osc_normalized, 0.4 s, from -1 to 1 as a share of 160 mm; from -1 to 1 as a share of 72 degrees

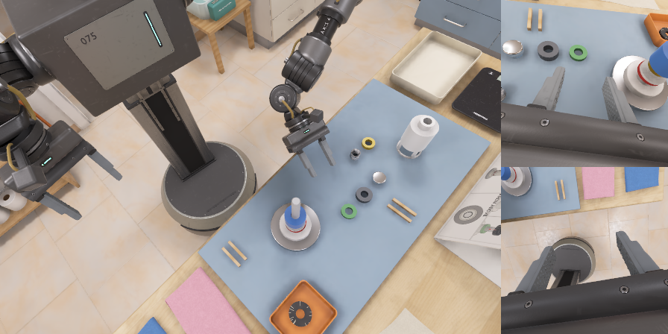R 486 -198 402, 25 7 -96, 26 -97 0, 80. L 592 250 111, 83 -7 -55, -9 -100 0, 51. Base. Camera 831 -43 840, -44 17 -88, 57 81 -12

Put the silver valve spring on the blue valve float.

[0.000, 0.000, 0.000, 0.000, 0.000, 0.000, -0.45, -0.027, 0.488, -0.060, -0.003, -0.002, 0.042, 0.18, 0.000, 0.000, 0.000]
